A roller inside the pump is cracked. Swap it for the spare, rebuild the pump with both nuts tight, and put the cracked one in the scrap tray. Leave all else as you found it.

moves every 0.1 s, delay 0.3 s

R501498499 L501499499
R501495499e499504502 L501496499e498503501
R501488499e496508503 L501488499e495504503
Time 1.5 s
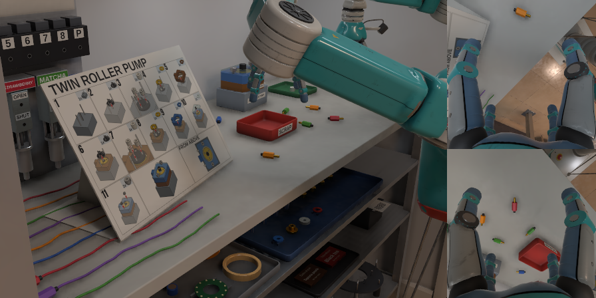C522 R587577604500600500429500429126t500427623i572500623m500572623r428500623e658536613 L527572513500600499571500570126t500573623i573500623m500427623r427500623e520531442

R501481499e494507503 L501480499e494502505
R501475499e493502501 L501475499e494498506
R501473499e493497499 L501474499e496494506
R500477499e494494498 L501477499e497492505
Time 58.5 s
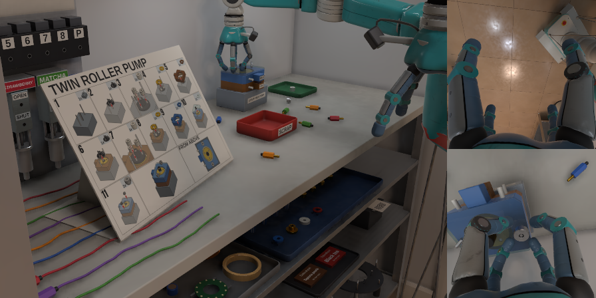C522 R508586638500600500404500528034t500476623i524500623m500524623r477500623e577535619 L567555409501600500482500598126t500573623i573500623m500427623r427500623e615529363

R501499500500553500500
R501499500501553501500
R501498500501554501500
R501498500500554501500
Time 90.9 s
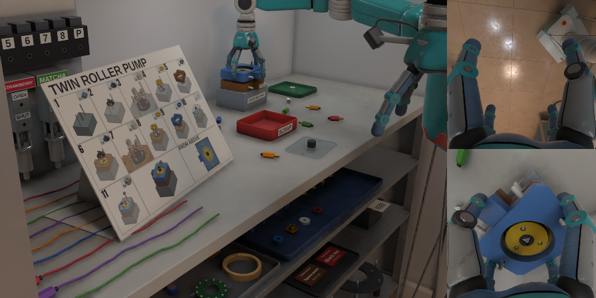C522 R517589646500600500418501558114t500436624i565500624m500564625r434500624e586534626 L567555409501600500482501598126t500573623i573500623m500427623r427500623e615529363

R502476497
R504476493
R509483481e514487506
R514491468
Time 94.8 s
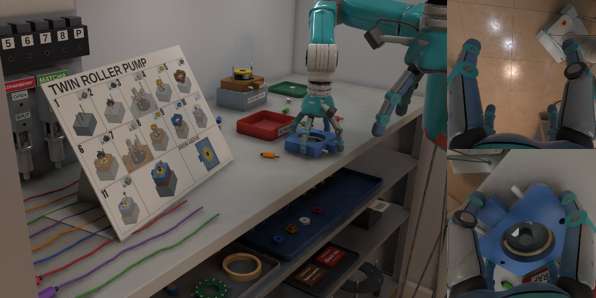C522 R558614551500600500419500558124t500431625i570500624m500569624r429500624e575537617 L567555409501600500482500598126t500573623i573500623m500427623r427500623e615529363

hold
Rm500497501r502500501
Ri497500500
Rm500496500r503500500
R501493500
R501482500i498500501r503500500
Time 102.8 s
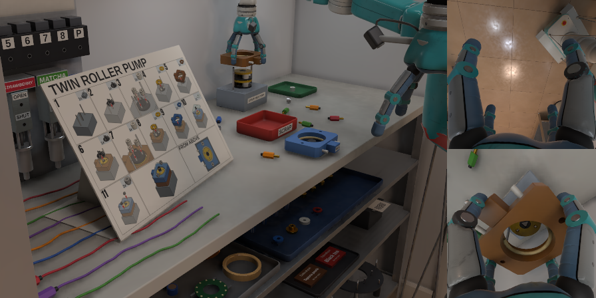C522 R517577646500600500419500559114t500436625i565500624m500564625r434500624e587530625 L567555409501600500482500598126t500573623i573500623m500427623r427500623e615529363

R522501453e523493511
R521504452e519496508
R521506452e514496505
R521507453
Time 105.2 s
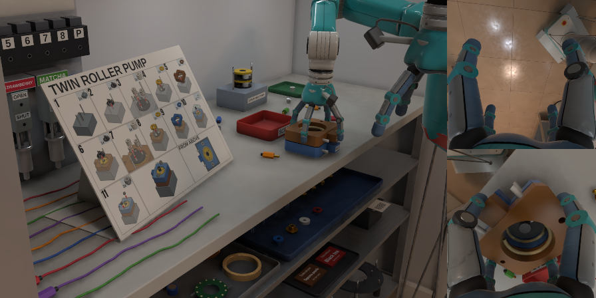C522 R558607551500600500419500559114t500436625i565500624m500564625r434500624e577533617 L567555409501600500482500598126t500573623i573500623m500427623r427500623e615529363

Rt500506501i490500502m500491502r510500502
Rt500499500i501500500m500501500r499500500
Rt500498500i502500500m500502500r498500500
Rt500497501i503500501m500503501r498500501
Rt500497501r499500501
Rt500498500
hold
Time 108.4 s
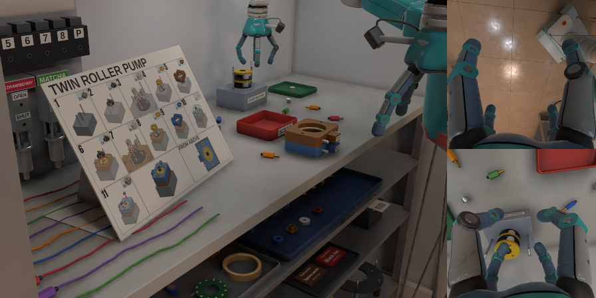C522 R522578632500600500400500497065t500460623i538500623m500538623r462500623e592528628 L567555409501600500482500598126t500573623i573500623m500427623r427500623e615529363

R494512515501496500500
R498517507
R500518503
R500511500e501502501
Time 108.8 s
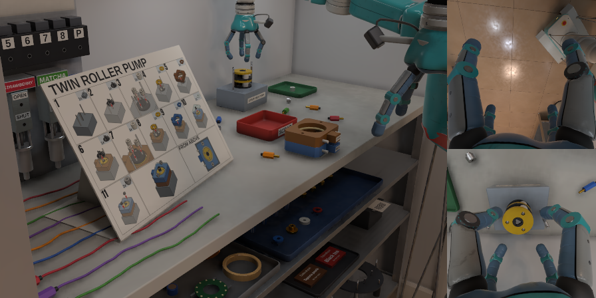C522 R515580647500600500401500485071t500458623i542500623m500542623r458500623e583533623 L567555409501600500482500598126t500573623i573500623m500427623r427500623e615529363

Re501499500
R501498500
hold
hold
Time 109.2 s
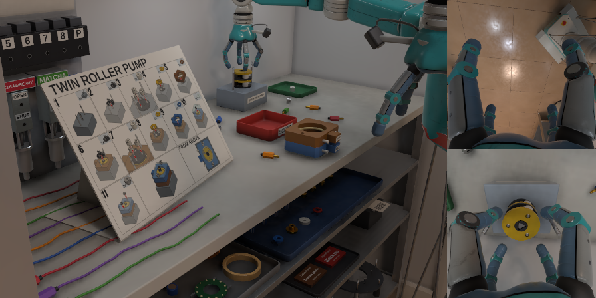C522 R515586648500600500401500484071t500458623i542500623m500543623r458500623e583534623 L567555409501600500482500598126t500573623i573500623m500427623r427500623e615529363

hold
R501504500
R501511500499499500500
R501519500
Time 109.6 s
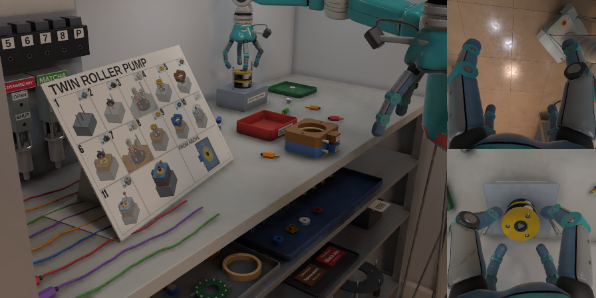C522 R515586648500600500401500484071t500458623i542500623m500543623r458500623e583534623 L567555409501600500482500598126t500573623i573500623m500427623r427500623e615529363

R501524500
R501520500
R501512500
R501505500
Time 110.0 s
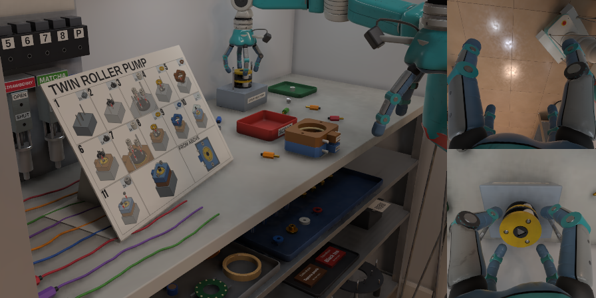C522 R515592648500600500401500483071t500458623i542500623m500543623r458500623e583537624 L567555409501600500482500598126t500573623i573500623m500427623r427500623e615529363

hold
hold
Rt500504500i496500500m500496500r504500500
Rt500512500i488500500m500488500r512500500
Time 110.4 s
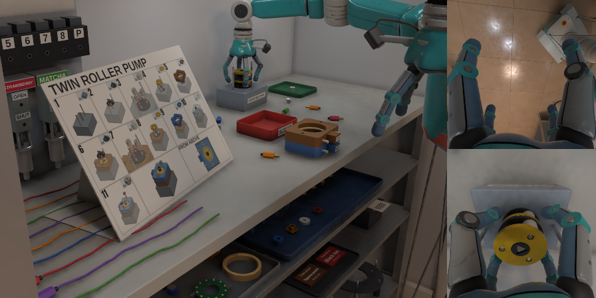C522 R515598648500600500401500483071t500458623i542500623m500543623r458500623e583539624 L567555409501600500482500598126t500573623i573500623m500427623r427500623e615529363

Rt500512500i488500500m500488500r512500500
Rt500502499i496500499m500496499r504500499
Rt500506498i491500497m500490497r510500497
Rt500512496i484500494m500483494r518500494
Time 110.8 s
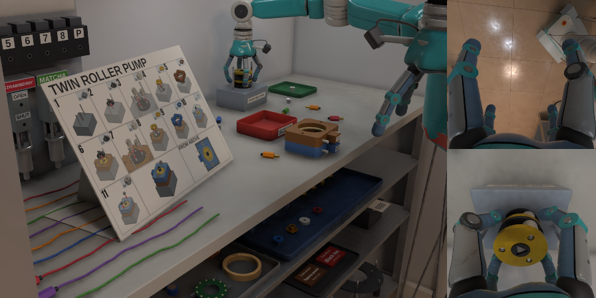C522 R515597648500600500401500483056t500466624i535500624m500535624r465500624e583539624 L567555409501600500482500598126t500573623i573500623m500427623r427500623e615529363

Rt500514496i480500494m500480494r521500493
hold
hold
R500496500
R500493500
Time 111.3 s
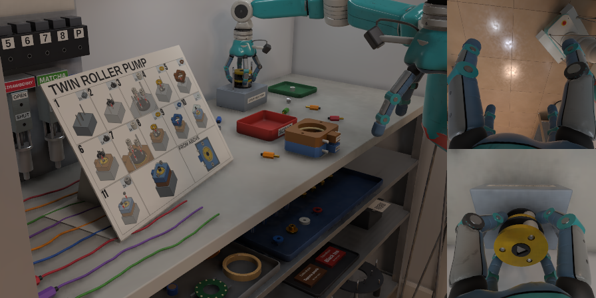C522 R515597648500600500401500483054t500466623i534500623m500534623r466500623e583539624 L567555409501600500482500598126t500573623i573500623m500427623r427500623e615529363

R501492500
R501492500
R501489500
R500486500
R501484500
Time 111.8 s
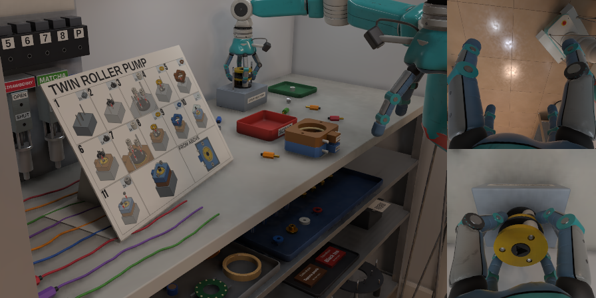C522 R515596648500600500401500483054t500466623i533500623m500534623r466500623e583538624 L567555409501600500482500598126t500573623i573500623m500427623r427500623e615529363

R501483500
R501479500
R501475500e499488496
R501472500
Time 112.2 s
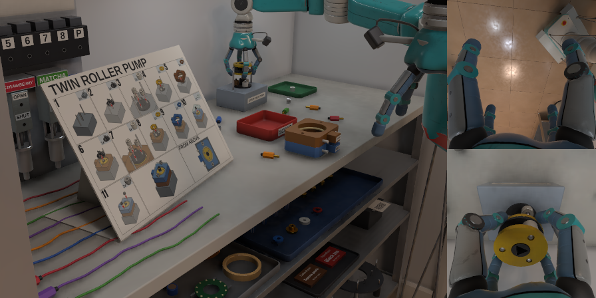C522 R515590648500600500401500483054t500466623i533500623m500534623r466500623e583536624 L567555409501600500482500598126t500573623i573500623m500427623r427500623e615529363

R500473500
R501484500
R501494500
hold
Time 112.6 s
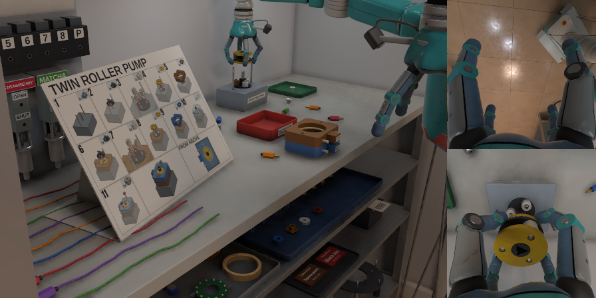C522 R515580648500600500401500483054t500466623i533500623m500534623r466500623e582531622 L567555409501600500482500598126t500573623i573500623m500427623r427500623e615529363

hold
R505499491
R510499481
R517500471
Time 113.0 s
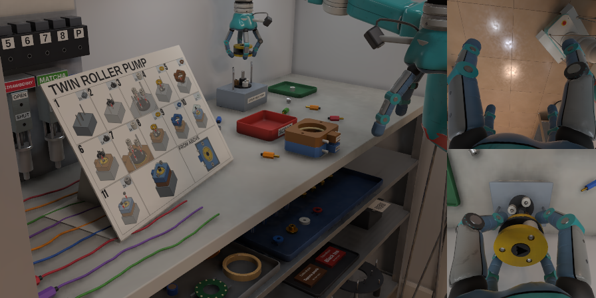C522 R515577648500600500401500483054t500466623i533500623m500534623r466500623e582531622 L567555409501600500482500598126t500573623i573500623m500427623r427500623e615529363

R520501463i482499495r520499494
R522502458i482499495r520499494
R523504456i482499494m499481494r520499494
R523505456i481499494m499481494r520499494
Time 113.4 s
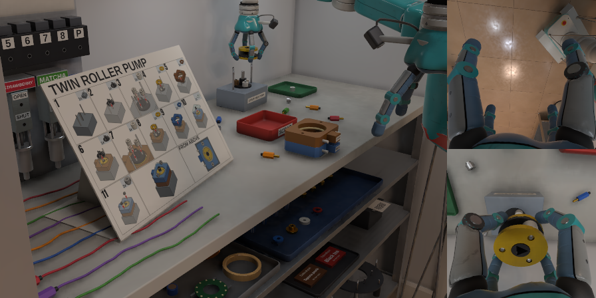C522 R521578636500600500401500483054t500466623i534500623m500534623r466500623e592528628 L567555409501600500482500598126t500573623i573500623m500427623r427500623e615529363

R523505456i481499494m499481494r520499494
R523506456i481499494m499481494r520499494
R523507456i481498494m499481494r520498494
R523508457i481498494m499481494r520498494
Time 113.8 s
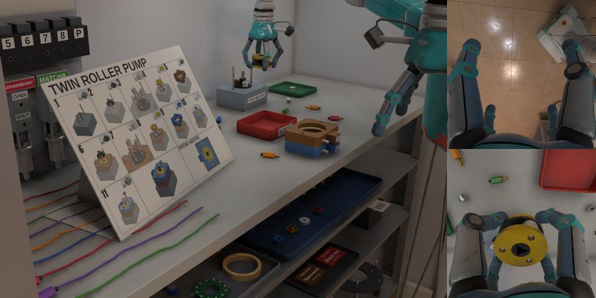C522 R531581617500600500401500484054t500466623i534500623m500534623r466500623e601526632 L567555409501600500482500598126t500573623i573500623m500427623r427500623e615529363

R523509456i481498494m499481494r520498494
R522510456i481498494m499481494r520498494
R522511457i481498494m499481494r520498493e493498497
R522512458i481498494m499481495r520498494
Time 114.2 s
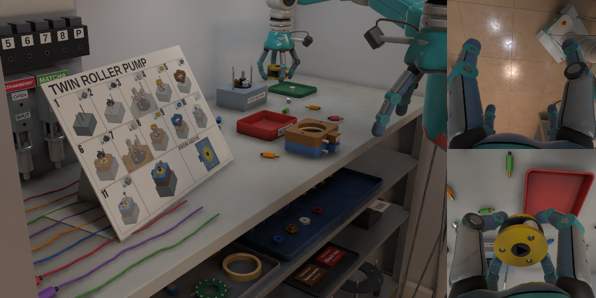C522 R540585598500600500401500484054t500466623i534500623m500534623r466500623e603526633 L567555409501600500482501598126t500573623i573500623m500427623r427500623e615529363

R522513458i481498494m499481495r520498494
R521516461i481498494m499481494r520498494
R518517466i481498494m499481494r520498494
R513516476t500514496i481498494m499481494r520498494
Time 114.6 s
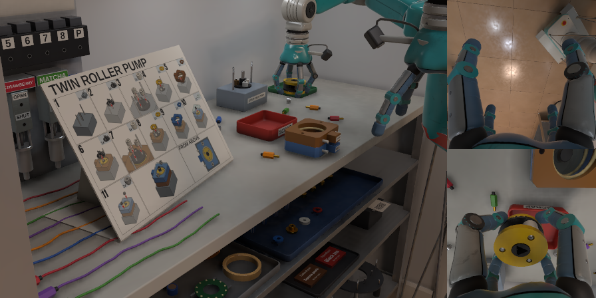C522 R550591579500600500401500483054t500466623i534500623m500534623r466500623e598526631 L567555409501600500482500598126t500573623i573500623m500427623r427500623e615529363

R507514487i481498494m499481494r520498494
R504508496i481498494m499481494r520498494
R502502499i481498494m499481494r520498494
Ri481498494m499481494r520498494
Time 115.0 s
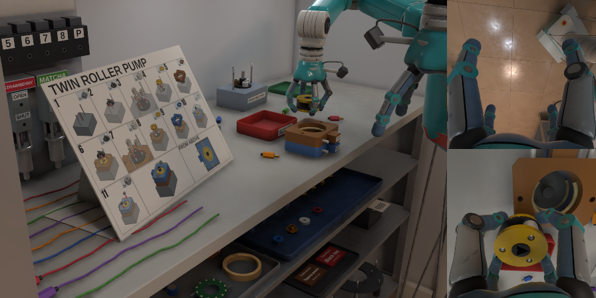C522 R555599568500600500401500484054t500467623i534500623m500534623r466500623e592528628 L567555409501600500482500598126t500573623i573500623m500427623r427500623e615529363

Ri481498494m499481494r520498494
Ri481498494m499481494r520498494
R500502500i481498494m499481494r520498494
R500506500i481498494m499481494r520498494
R500507500i481498494m499481494r520498494
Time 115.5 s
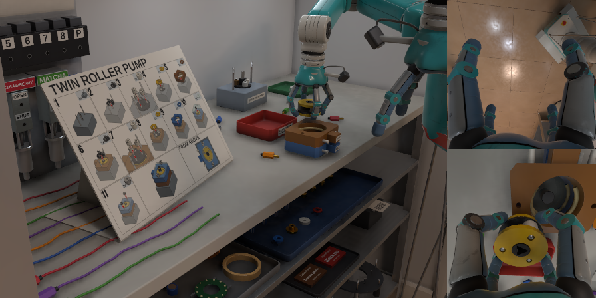C522 R556600568500600500401500483054t500467623i534500623m500534623r466500623e591529628 L567555409501600500482500598126t500573623i573500623m500427623r427500623e615529363

R501506500i481498494m499481494r520498494
R501505500500499501500i481497494m499481494r520497494
R501505500i481497494m499481494r520497494
Ri481497494m499481494r520497494
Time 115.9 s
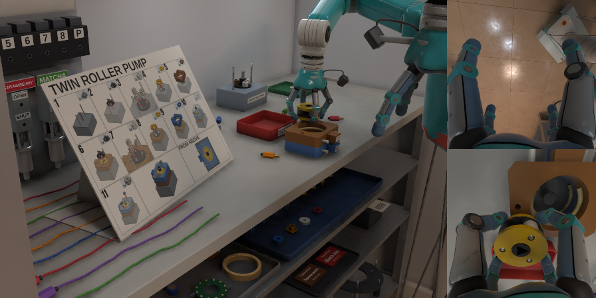C522 R555603568500600500401500484054t500467623i534500623m500534623r466500623e590530628 L567555409501600500482500598126t500573623i573500623m500427623r427500623e615529363

Ri482497494m499481494r520497494
Ri482497494m499481494r520497494
Ri482497494m499481494r520497494
R501501500t500510497i486498496m499486496r515498496
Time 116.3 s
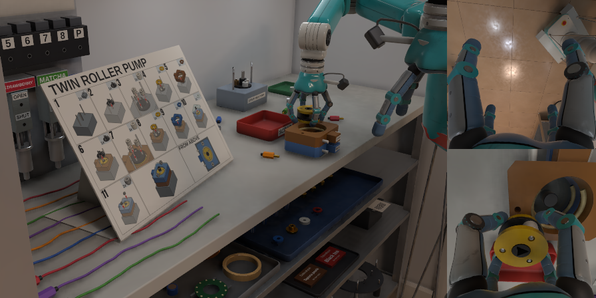C522 R555604568499600500402499483054t500467623i534500623m500534623r466500623e590531628 L567555409501600500482500598126t500573623i573500623m500427623r427500623e615529363

Rt500503499i495499499m500495499r505499499
Rt500499500i501500500m500501500r499500500
Rt500498500i502500500m500502500r498500500
Rt500497500i503500500m500503500r497500500
Rt500496500i504500500m500504500r496500500
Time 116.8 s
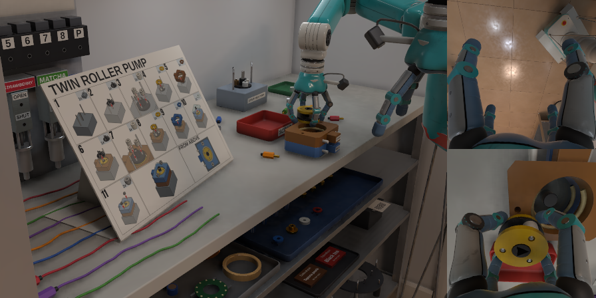C522 R555604568499600500402499483056t500466623i535500623m500535623r465500623e590531628 L567555409501600500482500598126t500573623i573500623m500427623r427500623e615529363

Rt500494500i506500500m500506500r494500500
hold
Ri504500500
Rt500498500
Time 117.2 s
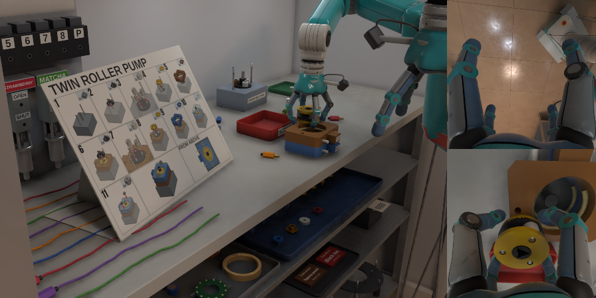C522 R555605568500600500402500483065t500461623i539500623m500539623r461500623e590531628 L567555409501600500482500598126t500573623i573500623m500427623r427500623e615529363

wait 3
R500491500
R500483500
R501479500
R501478500
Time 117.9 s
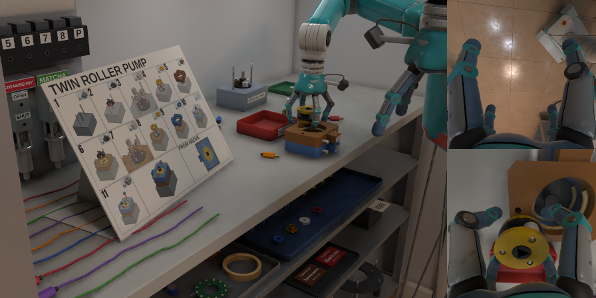C522 R555604568500600500402500483071t500457623i542500623m500542623r458500623e590530628 L567555409501600500482500598126t500573623i573500623m500427623r427500623e615529363

R501478501
R501479500
R501487500
hold
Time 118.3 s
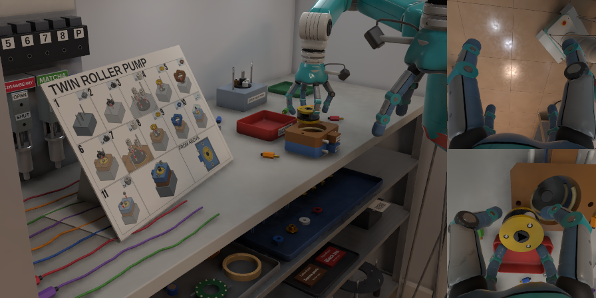C522 R555596568499600500402499483071t500457623i542500623m500542623r458500623e593527628 L567555409501600500482500598126t500573623i573500623m500427623r427500623e615529363

hold
hold
Rt500498501i503500501m500502501r496500501
Rt500491502i514500501m500509502r485500501
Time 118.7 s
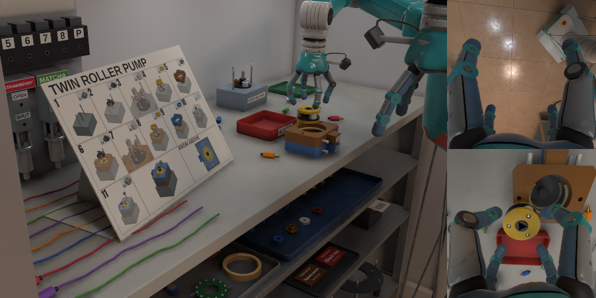C522 R555592568499600500402499483071t500457623i542500623m500542623r458500623e593527628 L567555409501600500482500598126t500573623i573500623m500427623r427500623e615529363

Rt500481502i535500497m500520502r469500499
Rt500476501i543500490m500525500r454500487
Rt500480498i535500488m500521498r465500488
Rt500488498r479500489
Ri510500493r489500492
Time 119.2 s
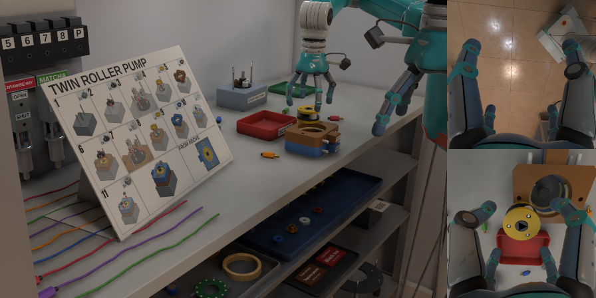C522 R555592568500600500402500483108t500439625i573500622m500560626r428500622e593527628 L567555409501600500482500598126t500573623i573500623m500427623r427500623e615529363

Ri506500495
Rr497500497
R499498502500502500500t500509500m500492500r498500498
R497496507500504500500t500512500m500488500
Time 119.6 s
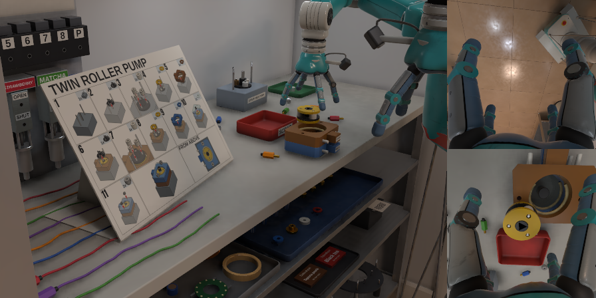C522 R556592568500600500402500483126t500427623i594500611m500572623r406500610e593527628 L567555409501600500482500598126t500573623i573500623m500427623r427500623e615529363

R494495512500506500500t500511499m500489499
R492494516500508500500t500509499m500490499
R489493520500510500500t500507500m500489500
R487492524500512500500t500505500m500488500
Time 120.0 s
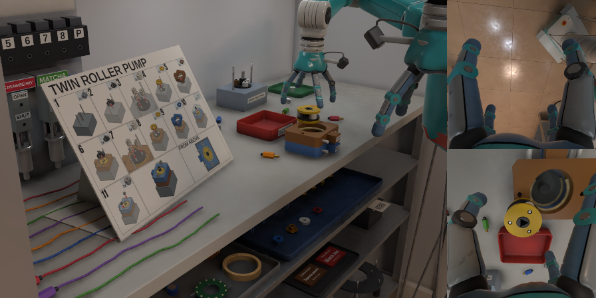C522 R554591571500600500401500488109t500438623i596500609m500561624r404500609e595526629 L567555409501600500482500598126t500573623i573500623m500427623r427500623e615529363

R487491526500513500500t500505500m500488500
R486491527500514500500t500506500m500488500
R485492527500514500500t500508500m500488500
R485492527500514500500t500508500m500488500
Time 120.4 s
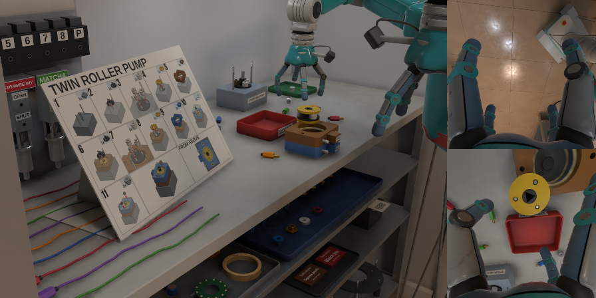C522 R548588580500600500400500505088t500446623i596500609m500548623r404500609e599526631 L567555409501600500482500598126t500573623i573500623m500427623r427500623e615529363

R486492527501514500500t500508500m500488500
R486492527501514501500t500508500m500488500
R486492527500514501500t500511500m500489500
R485492527500514500500t500512500m500495500
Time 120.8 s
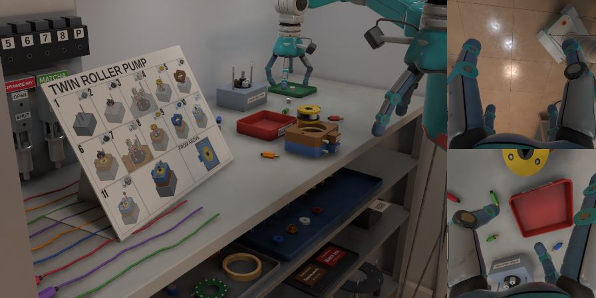C522 R542585592500600500404500527065t500455623i596500609m500534623r404500609e601525632 L567555409501600500482500598126t500573623i573500623m500427623r427500623e615529363

R485492527500514500500t500512500m500495500e497497498
R485493527501514500500t500512500
R486493526501514500500t500503499m500492498r501500501
R486494526500514500500t500503500m500499500r499500500
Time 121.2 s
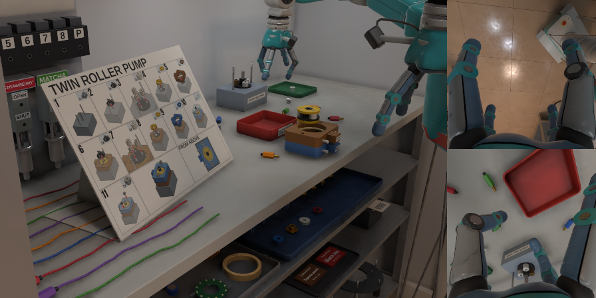C522 R535582604500600499411500546042t500469623i596500609m500525623r404500609e601525632 L567555409501600500482500598126t500573623i573500623m500427623r427500623e615529363

R485493527500514501500t500504499m500495498r501500500
R486493528501514501500t500510497i498500502m500490496r503500502
R486494528501515500500t500501500i500500499m500500499r500500499
R485495527500514500500t500499501m500505502
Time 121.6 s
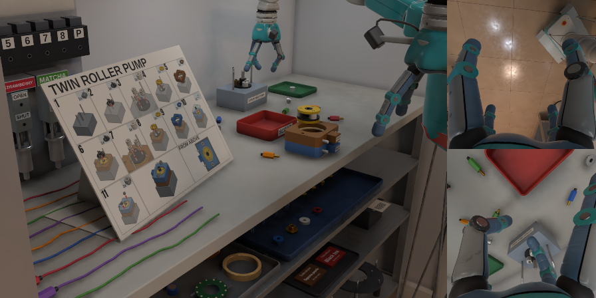C522 R528579616500600499423500564031t500476623i596500609m500520623r404500609e599525631 L567555409501600500482500598126t500573623i573500623m500427623r427500623e615529363

R485495527500514500500i502500498r494500495
R486495527501514500500t500499501i502500498
R486496527501514500500i502500498r497500497
R485497527500515501500i502500498m500501500
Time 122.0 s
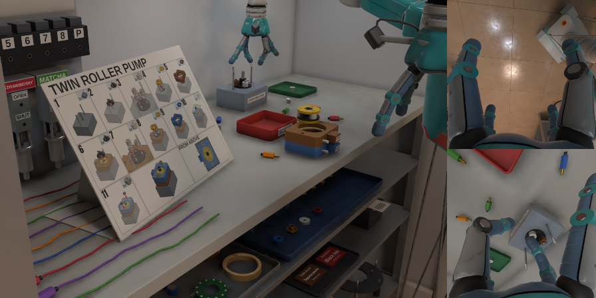C522 R521577628500600499439501579029t500478623i593500611m500521623r407500611e593527628 L567555409501600500482500598126t500573623i573500623m500427623r427500623e615529363

R485497527500514501500r499500499
R486498526501513500500i502500498r497500497
R487501523501512500500r497500497
R490503519501510500500
